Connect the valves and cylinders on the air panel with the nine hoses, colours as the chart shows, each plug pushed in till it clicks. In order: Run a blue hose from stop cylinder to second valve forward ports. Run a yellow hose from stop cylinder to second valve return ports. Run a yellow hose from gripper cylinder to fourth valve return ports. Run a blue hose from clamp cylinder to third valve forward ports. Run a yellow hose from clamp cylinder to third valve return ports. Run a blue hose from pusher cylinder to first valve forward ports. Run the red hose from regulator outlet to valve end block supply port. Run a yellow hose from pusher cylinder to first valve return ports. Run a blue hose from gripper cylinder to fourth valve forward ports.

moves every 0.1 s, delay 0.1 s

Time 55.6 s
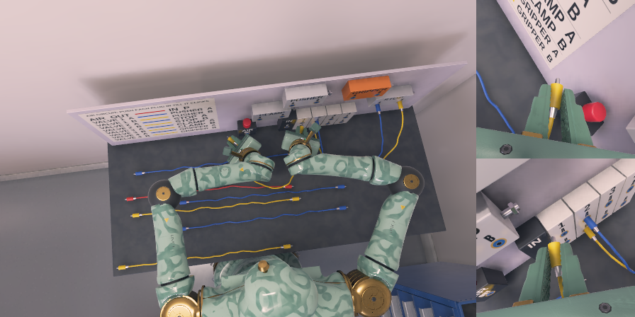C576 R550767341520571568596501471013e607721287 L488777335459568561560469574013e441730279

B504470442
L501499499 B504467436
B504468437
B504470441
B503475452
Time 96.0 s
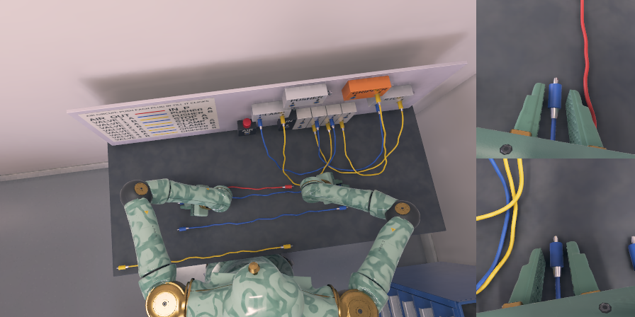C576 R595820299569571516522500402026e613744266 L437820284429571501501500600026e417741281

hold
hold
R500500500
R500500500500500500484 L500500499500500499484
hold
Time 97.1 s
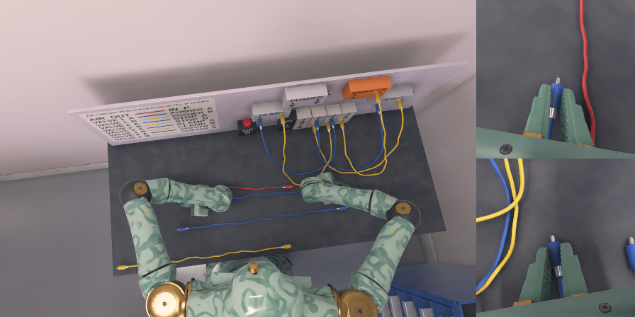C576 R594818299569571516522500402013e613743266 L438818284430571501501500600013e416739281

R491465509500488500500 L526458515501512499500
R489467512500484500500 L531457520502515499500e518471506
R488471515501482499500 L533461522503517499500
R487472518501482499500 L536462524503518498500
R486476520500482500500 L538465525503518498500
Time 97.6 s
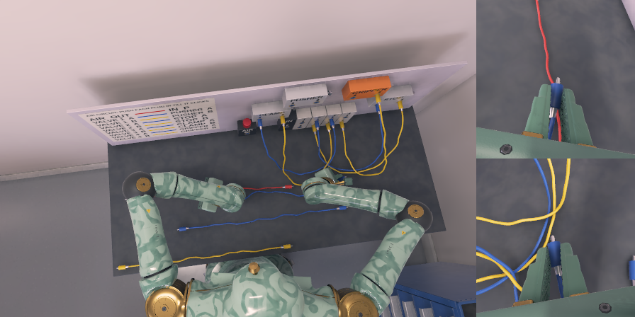C576 R588800306562571534549500413013e617733264 L454795293435572523528496596013e427721284

R483478522500481500500 L541467526503518498500
R482482524501481500500 L542471527503518498500e516496503
R481485527501481501500 L543473528503518497500e514503503
R479488529501481501500 L544475529503518497500e516502503
R478491530501481500500 L544476529503518497500e517503503
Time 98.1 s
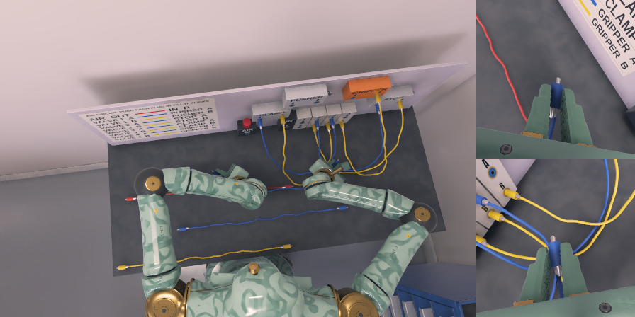C576 R580790318548571552573500432013e618732263 L474779307448573544556490582013e435717285

R478494531501481500500 L545475529503518497500
R478496532500481501500 L545475529504518497500
R479498531500481501500 L545474529504518497500
R480501528501481501500 L544474528504518497500
R480503522501481501500 L545474526504519496500
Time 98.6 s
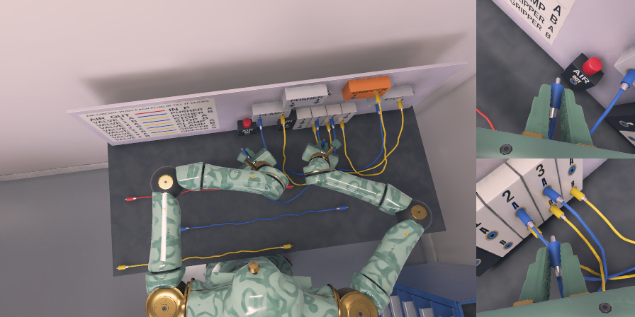C576 R569787335527571565592499462013e615734265 L499766322469573561579484559013e445722287

R481503516501480501500 L546472524504519496500
R483504508501480501500 L545470522504519497500
R485506500500481501500 L545469520504519497500
R486510500500483500500 L542474522504517497500
R487514508500485500500 L536483528503515497500
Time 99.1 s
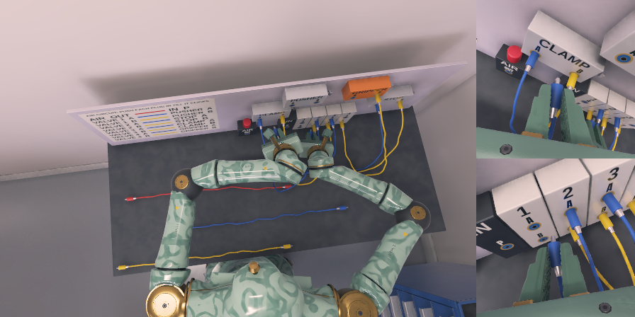C576 R559789343502570571600500497013e616736264 L524750335496570571593478528013e457728287

R490514514500490500500 L524493528502510497500
R494510513500495501500 L511500520502505498500
R497505507 L502502510
R499501502500500500500 L499501504
hold
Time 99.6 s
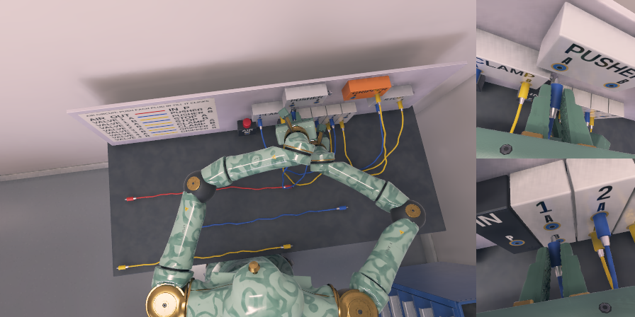C576 R555795349490571570599500514013e614739266 L536746346509568573596474513013e465729285

hold
hold
hold
hold
hold
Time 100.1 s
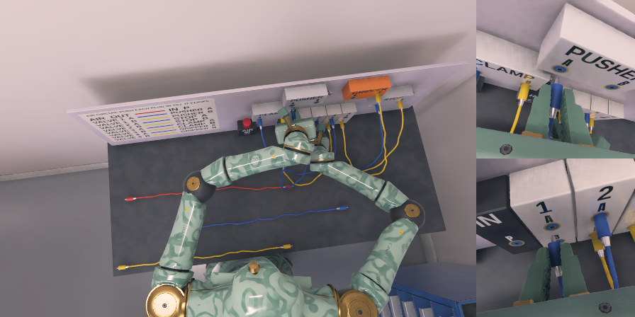C576 R555795349491571570599500513013e614739266 L536746347509568573596474513013e465729285

hold
hold
hold
hold
R500500500 L500499500
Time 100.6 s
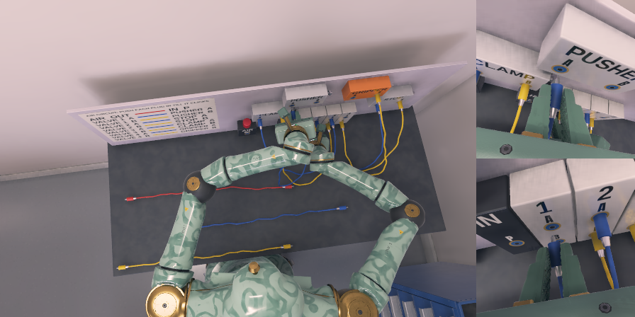C576 R555795349491571570599500513013e614739266 L536746347509568573596474513013e465729285

R500500503 L500499502
R500499505 L500499503
R499499505 L499499504
R499499505 L499499505
R499499505 L499499505
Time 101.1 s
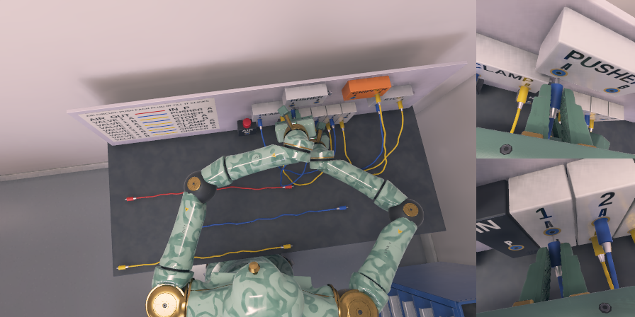C576 R555796351491571570599500513013e613739267 L535746348509568573596474513013e465728285

R500499505 L499499504
R499499505 L499499505
R499499506 L499499506
R499499508 L499499507
R499499510 L499499509
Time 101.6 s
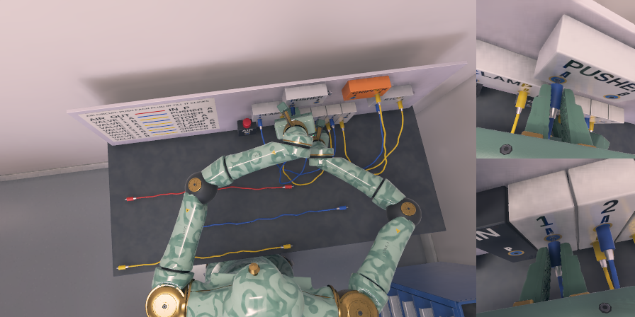C576 R555796352491571570599500513013e611739268 L535746350509569572596474513013e466728285

R499499511 L498499511
R498499511 L498499511
R499499508 L498499509
R500499504 L499499503
R500499502 L500499501
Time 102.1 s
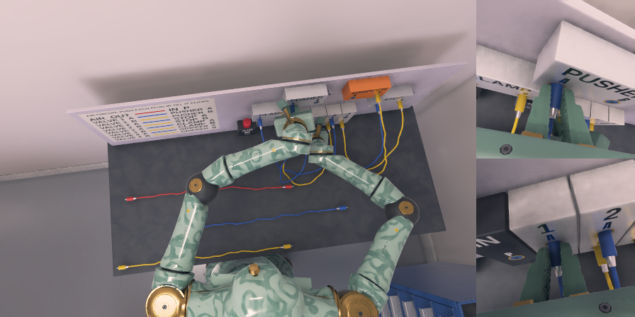C576 R554796354491572569599500513013e610739269 L535746352509569571596474513013e467728285

R500499499 L500499498
R500499499 L500499498
R500499499
hold
hold
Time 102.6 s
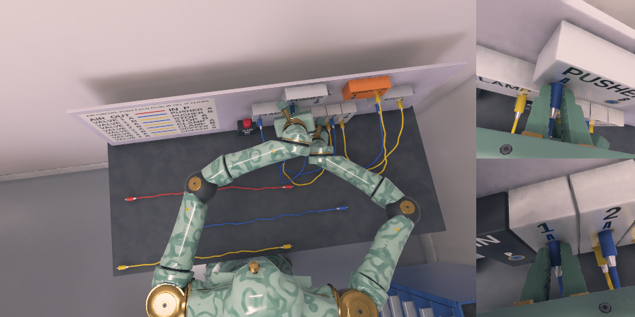C576 R554796354491571570599500513013e611739268 L535746352509568573596474513013e466728285

hold
hold
R500499498
hold
hold
R500499498500500500514 L500499498500500500514
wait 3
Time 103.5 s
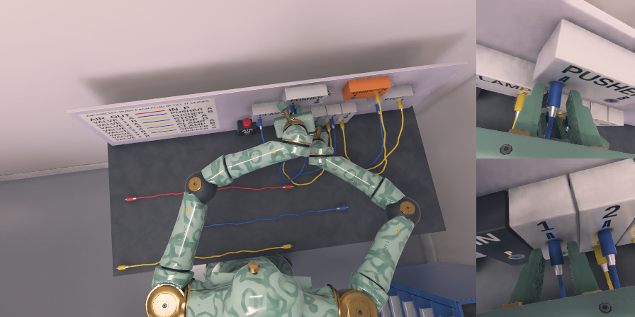C576 R554796354491571570599500513027e611739268 L535746351509568573596474512027e466728285

R500498498 L499498498
R501492492 L499492492
R503485484500502500503 L496488484500499500503
R505479473500506500500e512486492 L485491476499496501500
R506477464500511500500 L472499473499492502500
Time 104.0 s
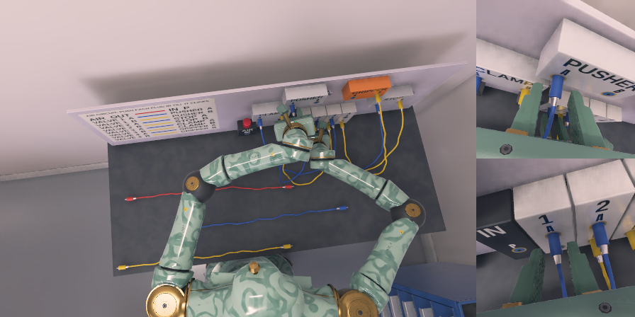C576 R555791349492571570599500511030e614738266 L534743347508568573596474514030e464727285

R506481463500516500500 L463512477498488502500
R506487466499518500500 L459523482498486503500
R506491466499519500500 L457528484498485503500
R504492465499520500500 L456528483497485503500
R501492464499520500500 L457527483497485503500
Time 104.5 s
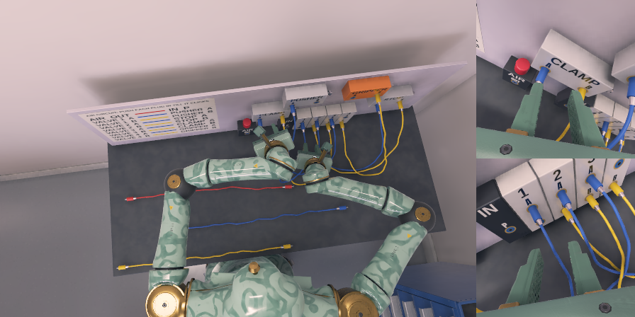C576 R558783329513571569598501480030e617732264 L513752336489570571591478536030e451730287

R499493462499520499500 L457527483497484503500
R498494461499520499500e475479516 L457527482497485504500
R495494460499520499500 L457526482497485504500
R493494459499520499500 L457526482497485503500
R493495458499520499500 L458525481497485502500e481484496
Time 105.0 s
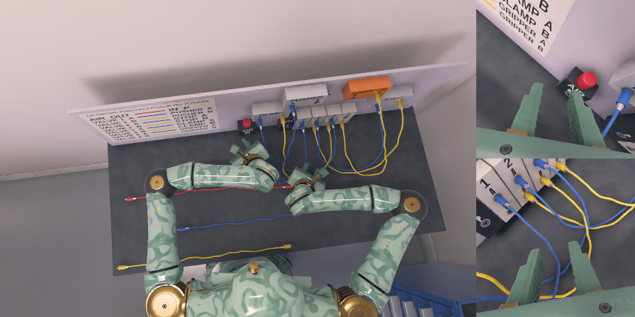C576 R557779308537571560585501447030e607723271 L490767327467571562579484560030e437729287

R493495459499519499500 L459525481497485502500e482482495
R493495462498518499500 L461522483497486503500e485489496
R495497472498514499500 L472517487498490502500
R497500483499509499500 L484511492498494501500
R499500492 L493504496
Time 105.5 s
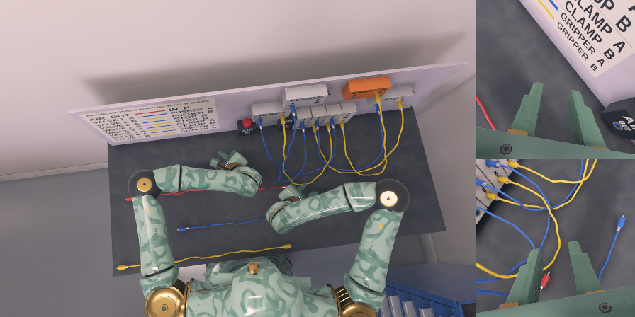C576 R553777290553571546565500424030e587705275 L471779319452572551564489576030e428723285

hold
hold
R500500499500501500500 L500500500
hold
hold
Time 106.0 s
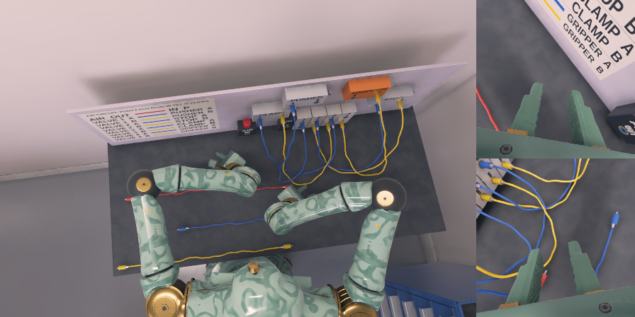C576 R553778289555571544563500422030e584703275 L470779318451572549563490577030e427723285

B500501502
B500506513
B500515529
B499523544
B499526549
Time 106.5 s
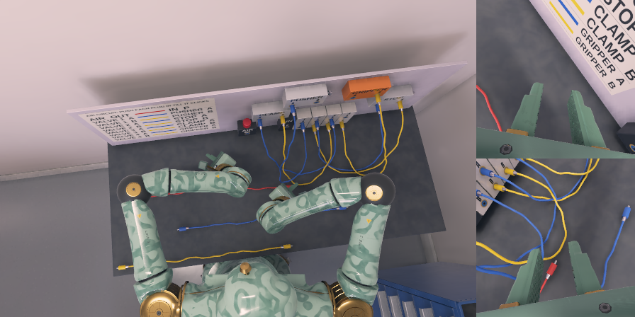C576 R542778292552571548568500426030e577703279 L458779316448572546558490581030e420723281

B499523545
B499516532
hold
hold
hold
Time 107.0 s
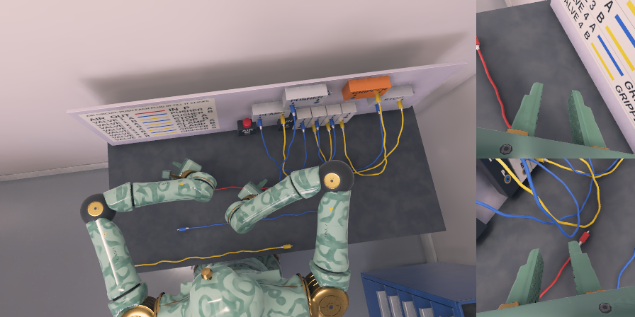C576 R520777295546571553576500435030e554703287 L434779309444572540549490587030e397723269

hold
hold
hold
hold
R500501500500501500500 L498501498500499500500
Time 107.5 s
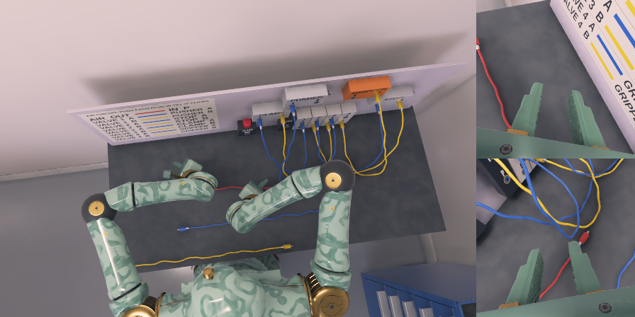C576 R520778295546571553576500435030e554703287 L434779309443572540549490587030e398723269

R498504499500504500500 L493505495500497500500
R495510499500509500500 L483512489499494501500
R492516500500513500500 L474520483498490501500
R490521501500516500500 L467525480497487501500
R489524500500518500500 L464527478497485501500
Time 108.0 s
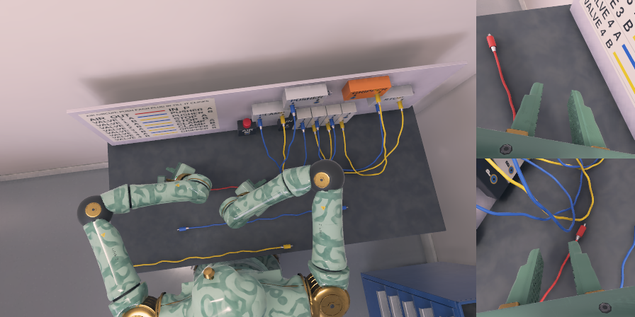C576 R518783295554571545565500424030e548705288 L425786304438572532538492592030e394724267

R488523500500519500500 L463527477497485502500e482512490
R489520499500519500500 L463525477497485502500e481513488
R491517499500519501500 L462522476497485502500e481511487
R492513499500518501500 L464519478498486502500
R494516499500515500500 L471521482498488501500
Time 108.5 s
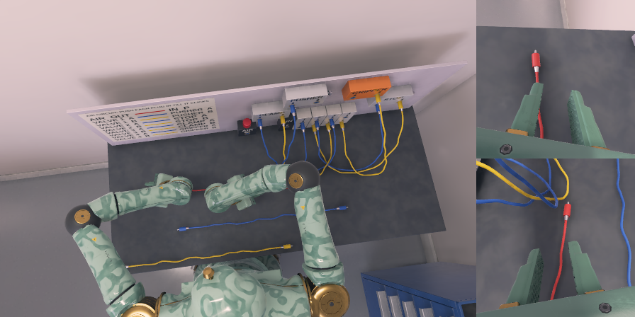C576 R512795295567571523533500406030e534713289 L404800292430571509511498599030e384730261

R495519499500510500500 L480522487499491501500
R498516499500505500500e497517502 L490518492
R500509499 L497510497500499500500
R501504500
hold
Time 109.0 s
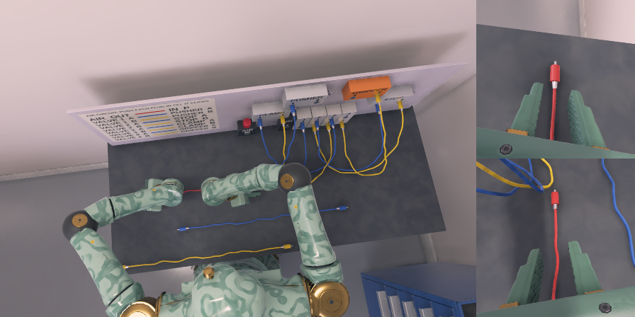C576 R511802295569571514520500402030e530721289 L397809287429571500500500600030e380736258

L500500500
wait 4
R499500500
R499500500500501500500
hold
hold
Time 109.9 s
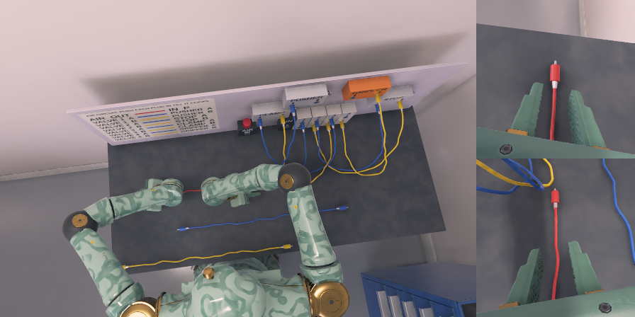C576 R510803295569571514520500402030e530721289 L397809287429571500500500600030e380736257

L488507499500499500496
L476515499
L473519499500499500500
L478520498
L487516499
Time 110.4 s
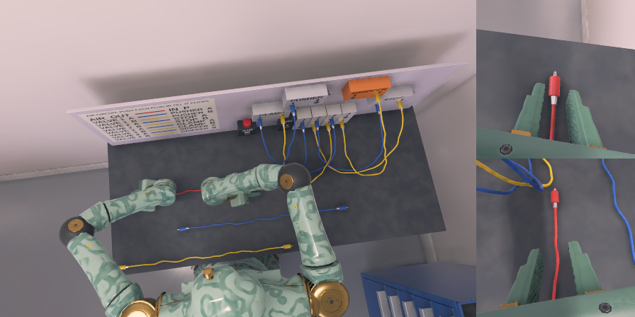C576 R510803295569571514520500402030e530721289 L388815287429571499499500600026e375741253

L496510500500500500500
L500505499
L501501499
hold
hold
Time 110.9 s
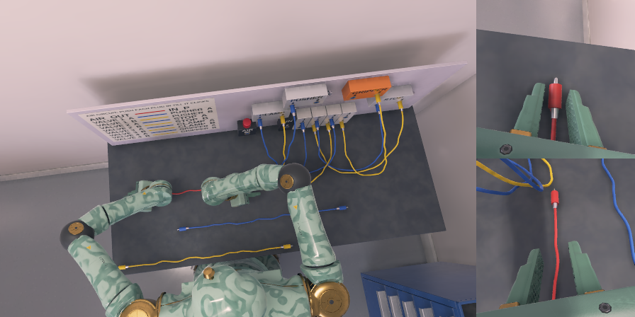C576 R510803295569571514520500402030e530721289 L385820287429570499498500600026e374744251

L501500499500500499490
L501499499500500499474
L500499499
hold
L500495500
L500488500
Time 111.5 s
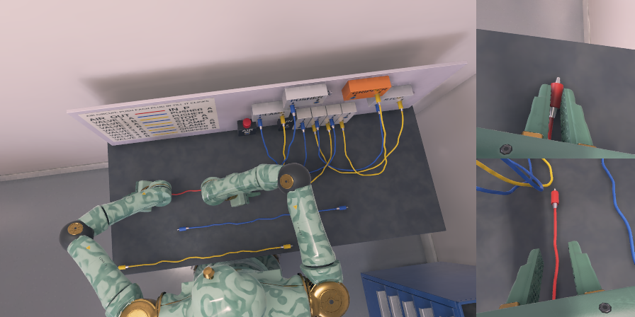C576 R510803295569571514520500402030e530721289 L385820287429571499498500600013e374744251

R499499499 L498474500
R497499498 L495462500
R494499496 L491453500
R492499495 L488447500499500501500
R492498496 L487445499
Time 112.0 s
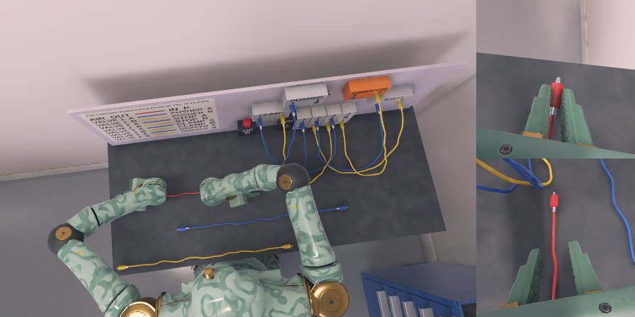C576 R509802295569571514520500402030e529721289 L383804287430571499499500600013e370734248

R493499498 L487446498
R492500500 L489454498500500501500
R490500500 L491462498
R493500500 L493475499
R496499500 L497487499
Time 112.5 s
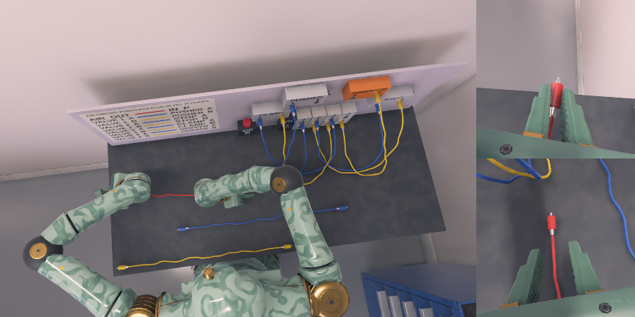C576 R504802294570571514519500402030e524721287 L377778287429571500500500600013e365718240

L499494500
L500498500500501500500
hold
hold
hold
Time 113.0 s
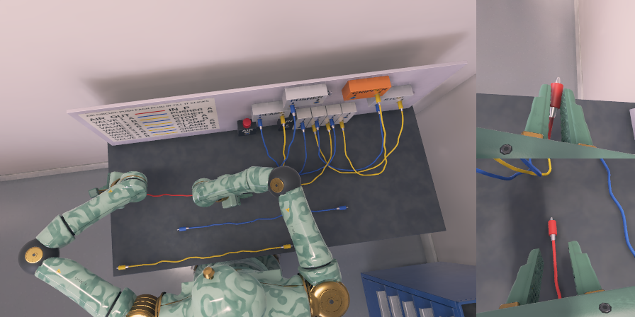C576 R503802294569571514519500402030e523721287 L376775286429571500500500600013e364717239

hold
hold
hold
hold
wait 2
R509508502500499501496
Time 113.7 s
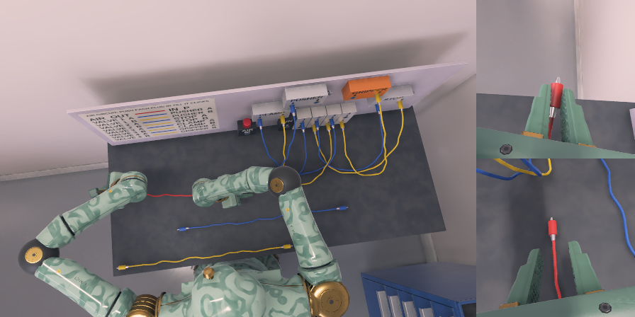C576 R503802294569571514520500402030e524721287 L376775286429571500500500600013e364717239

R519517506
R529525509500499500500
R534530510501498500500
R529529508
R519524506500499501500
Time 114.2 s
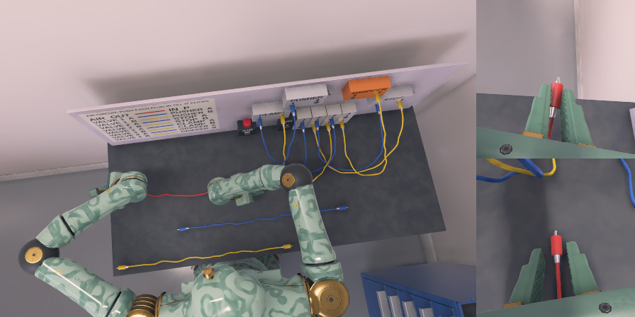C576 R516814298569571516522500402026e533729290 L376775287429571500500500600013e364717239

R509516503
R502509500
R500504500
hold
hold
